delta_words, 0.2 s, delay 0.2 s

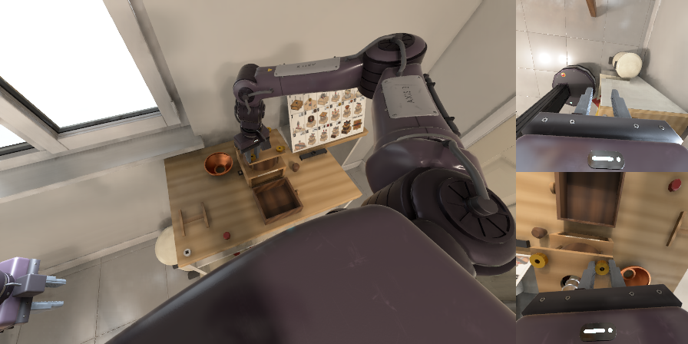R -19 544 433, 0 100 -1, -83 0 -56, 25. L -452 501 6, 0 100 1, -39 -1 92, 35. Base. Head -33 56. Camera 713, 0 83 56, 100 0 0

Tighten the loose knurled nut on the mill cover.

R right 1 down 1 away 2 cw 1 open 11 L right 0 tipaway 0 B500500500
